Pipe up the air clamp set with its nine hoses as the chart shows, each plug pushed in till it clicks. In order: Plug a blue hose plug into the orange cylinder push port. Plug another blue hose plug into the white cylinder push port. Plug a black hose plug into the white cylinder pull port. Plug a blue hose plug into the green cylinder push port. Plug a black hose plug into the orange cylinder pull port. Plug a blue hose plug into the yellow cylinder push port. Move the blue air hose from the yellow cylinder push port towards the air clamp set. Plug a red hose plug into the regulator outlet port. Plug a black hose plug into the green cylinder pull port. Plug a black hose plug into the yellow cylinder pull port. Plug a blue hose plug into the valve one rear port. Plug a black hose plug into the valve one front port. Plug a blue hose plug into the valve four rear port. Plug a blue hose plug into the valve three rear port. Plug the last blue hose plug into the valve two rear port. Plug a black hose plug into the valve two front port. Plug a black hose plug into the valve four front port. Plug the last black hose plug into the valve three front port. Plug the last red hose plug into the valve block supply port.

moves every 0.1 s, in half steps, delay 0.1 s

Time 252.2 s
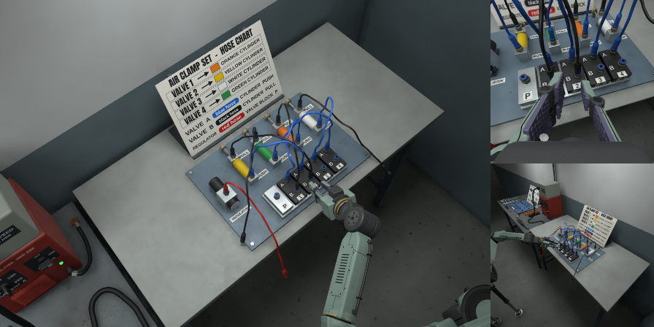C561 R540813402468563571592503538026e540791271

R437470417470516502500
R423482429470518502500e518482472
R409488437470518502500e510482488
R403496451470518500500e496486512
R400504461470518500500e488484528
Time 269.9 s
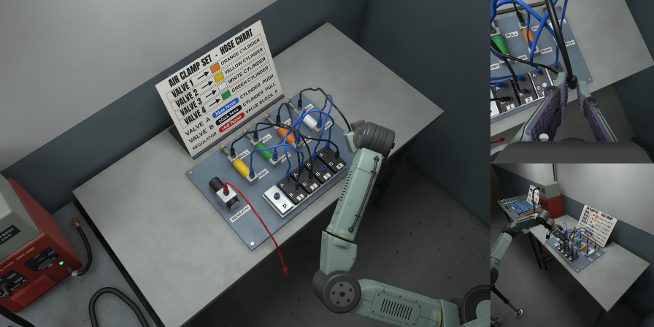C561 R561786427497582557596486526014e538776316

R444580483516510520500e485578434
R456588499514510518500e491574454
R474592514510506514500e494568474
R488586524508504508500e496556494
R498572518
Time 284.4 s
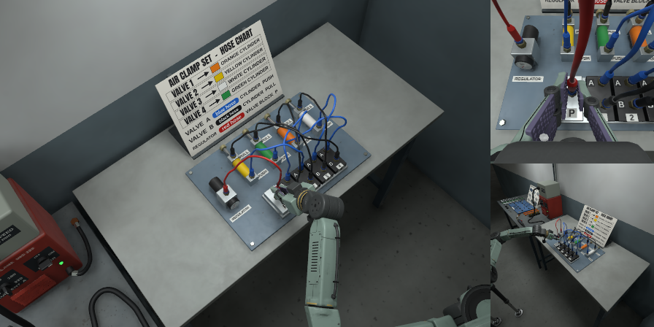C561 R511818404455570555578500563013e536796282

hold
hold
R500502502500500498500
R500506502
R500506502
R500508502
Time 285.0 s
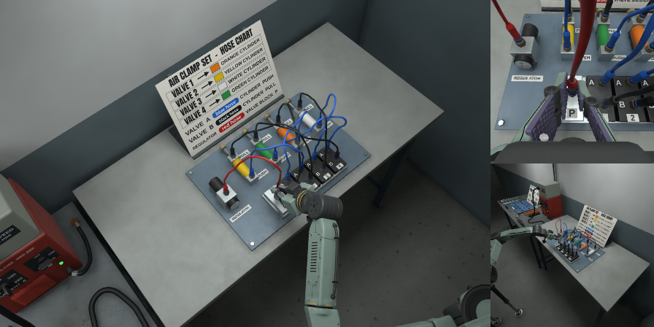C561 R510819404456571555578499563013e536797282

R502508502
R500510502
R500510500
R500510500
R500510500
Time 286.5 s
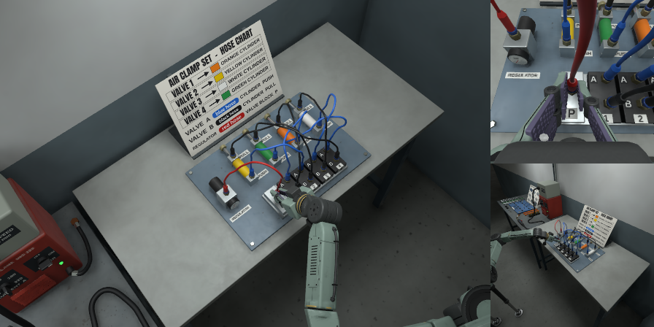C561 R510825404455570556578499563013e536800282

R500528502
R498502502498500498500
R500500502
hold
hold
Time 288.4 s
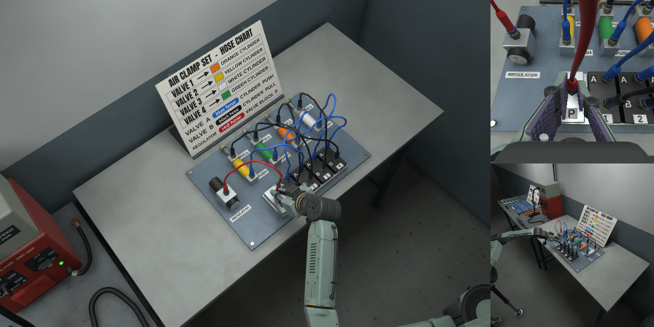C561 R510825405456571555577499563013e536800283

hold
hold
hold
R504492494
R516474482502500500500
R528456468
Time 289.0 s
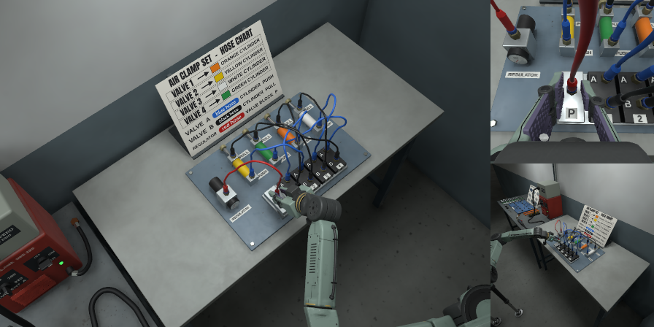C561 R510825404456571555577499563026e536799282

R537440456e512468462
R543430447e515460458
R547424443e517460458
R547424445e519460458
R539428454
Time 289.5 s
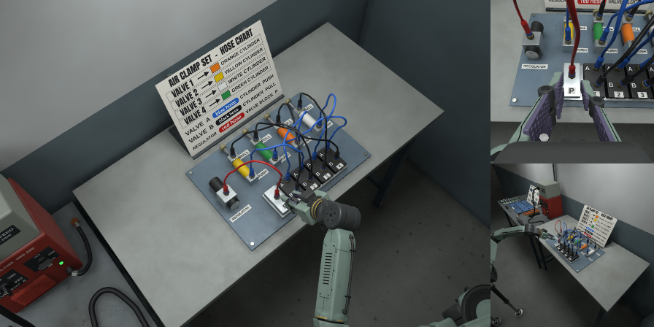C561 R520808392456571555577499563026e539792272

R530446466
R514472484
R504492496
hold
hold
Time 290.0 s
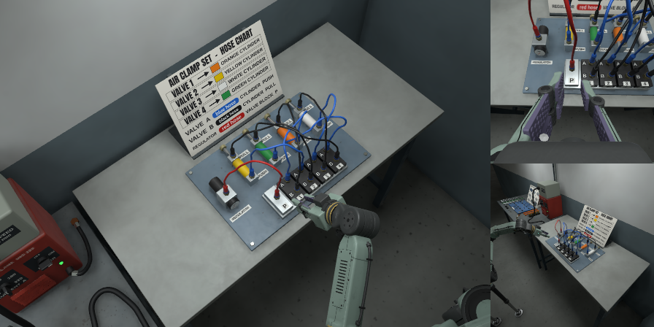C561 R526797385456571555577499563026e542786267

hold
hold
hold
R500498502
hold
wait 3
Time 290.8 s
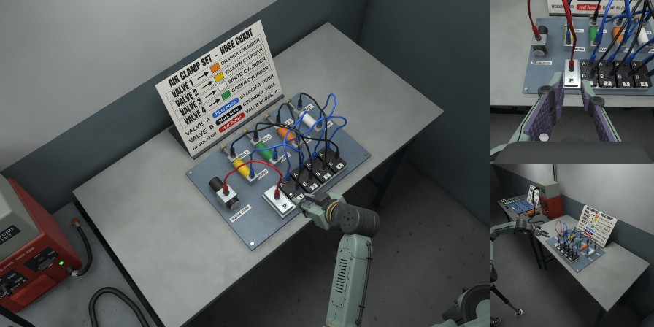C561 R526797385456571555577499563026e542786268

hold
hold
hold
hold
hold
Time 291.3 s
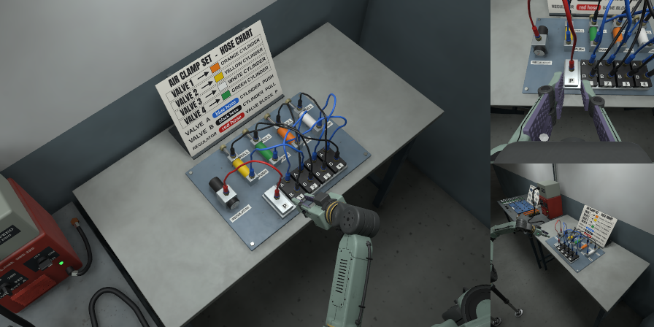C561 R526797385456571555577499563026e542786268

done
